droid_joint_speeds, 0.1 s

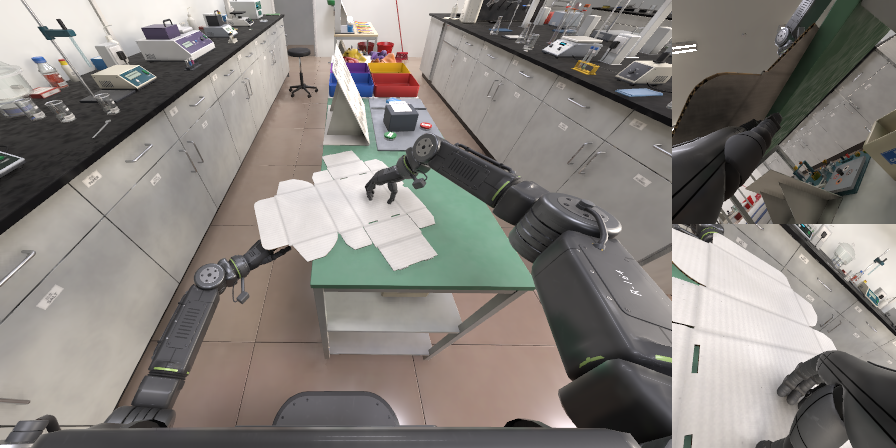R joints 79 30 -82 57 108 -60 -50, 644 -135 815, 1 0 -100, 36 93 0, 44, tips 13 11 104, 18 67 105, 3 68 105, -10 69 102, -23 69 92. L joints 1 22 -4 93 95 -44 -77, 518 162 699, 46 -50 -73, -50 54 -68, 25, tips 46 -87 63, 22 -120 81, 3 -129 86, -14 -119 85, -33 -103 71. Torso joints 604. Base. Head 0 48. Camera 130 0 1273, 67 0 -74, 0 -100 0

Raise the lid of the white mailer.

[0.00, 0.00, 0.00, 0.00, 0.00, 0.00, 0.00, 0.45, 0.000, 0.000, 0.000, 0.000, 0.000, 0.000, 0.000, 0.000, 0.000, 0.000, 0.000, 0.000, 0.000, 0.000, 0.000, 0.00, 0.06, -0.03, 0.16, -0.10, 0.04, 0.22, 0.69, 0.000, 0.000, 0.000, 0.000, 0.000, 0.000, 0.000, 0.000, 0.000, 0.000, 0.000, 0.000, 0.000, 0.000, 0.000, 0.000, 0.000, 0.000, 0.00, 0.00, 0.00]
